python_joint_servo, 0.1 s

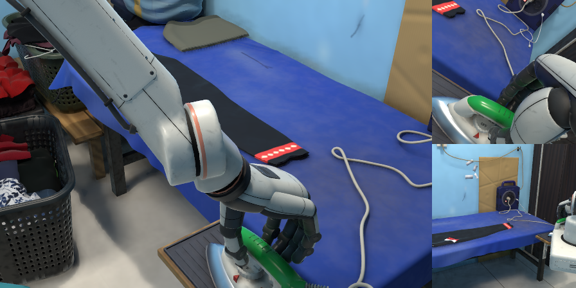R joints 96 40 99 53 37 -113, 109 -634 119, 0 0 -100, 71 -71 0, 33, tips 21 37 177, 30 91 179, 6 93 178, -17 94 173, -39 92 155. Torso joints 391. Camera -469 -663 691, 82 14 -55, 16 -99 0
arm.servo_j([1.677, 0.703, 1.725, 0.933, 0.637, -1.974])
arm.gripper.move(0.033)
arm.move_thumb(0.021, 0.037, 0.177)
arm.move_index(0.030, 0.091, 0.179)
arm.move_middle(0.006, 0.093, 0.178)
arm.move_ring(-0.017, 0.094, 0.173)
arm.move_little(-0.039, 0.092, 0.155)
torso.move(0.391)

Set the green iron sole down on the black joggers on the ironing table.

arm.gripper.move(0.026)
arm.move_thumb(0.021, 0.042, 0.177)
arm.move_index(0.030, 0.090, 0.178)
arm.move_middle(0.006, 0.088, 0.178)
arm.move_ring(-0.017, 0.089, 0.173)
arm.move_little(-0.039, 0.088, 0.155)
